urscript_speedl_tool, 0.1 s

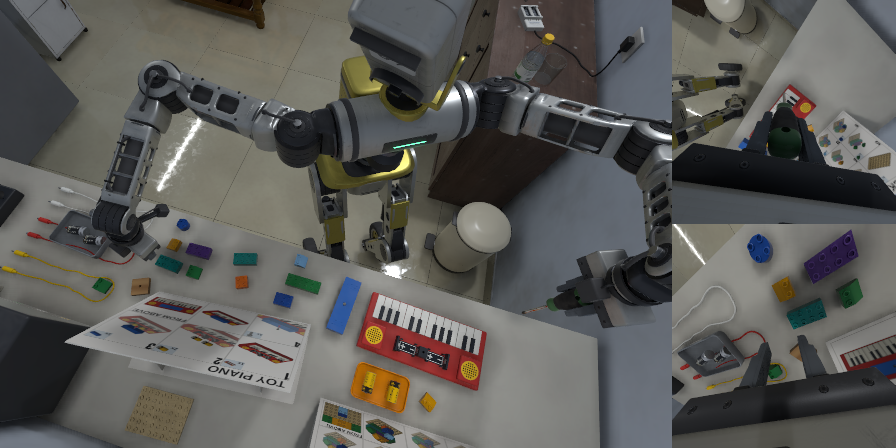R -442 839 282, -18 98 2, 82 16 -54, 38. L 457 585 117, 0 100 1, 9 1 -100, 33. Base. Camera 937, 5 92 40, 100 -6 0

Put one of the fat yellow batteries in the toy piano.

speedl(in_tool([0.026, 0.233, -0.038, -0.07, 0.00, -1.39]), a=5) # right
rq_move(167) # right
speedl(in_tool([0.000, 0.000, 0.000, 0.00, 0.00, 0.00]), a=5) # left
rq_move(203) # left
set_base([0.000, 0.000, 0.00])
